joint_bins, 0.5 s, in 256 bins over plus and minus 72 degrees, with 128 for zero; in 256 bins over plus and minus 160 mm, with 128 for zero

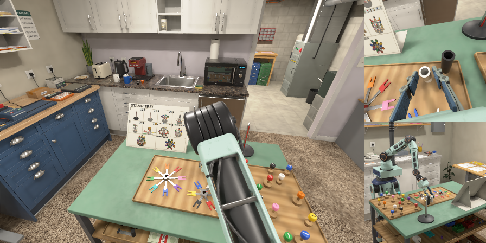R joints -32 51 -25 109 -27 -26 40, 671 141 57, 69 16 -71, 23 -97 0, 44. Torso joints 429. Base. Head 11 31. Camera 9 152 729, 84 16 -51, 18 -98 0

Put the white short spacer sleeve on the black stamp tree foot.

129 128 128 128 127 128 128 45 128 128 128 128 128 128
